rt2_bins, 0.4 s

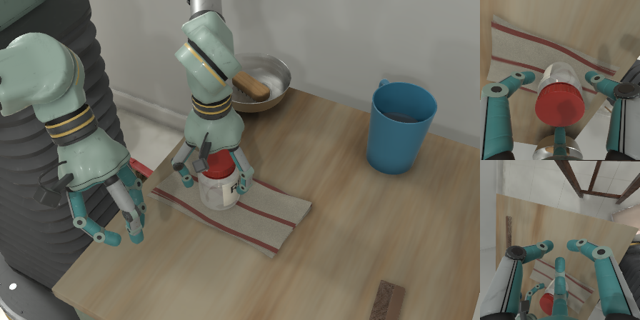R 569 -261 159, 46 -16 -88, -83 26 -48, 26, tips 0 -21 147, 19 11 147, -18 11 146. L 580 -46 68, 0 0 -100, -67 -75 0, 88, tips 0 52 147, 45 -26 146, -45 -26 147. Camera 922 -551 759, -34 58 -74, 87 48 -2

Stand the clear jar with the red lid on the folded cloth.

0 128 128 128 128 128 128 208 128 128 128 128 128 128 128 128 128 122 131 177 128 128 128 57 128 134 128 133 125 128 123 125 128
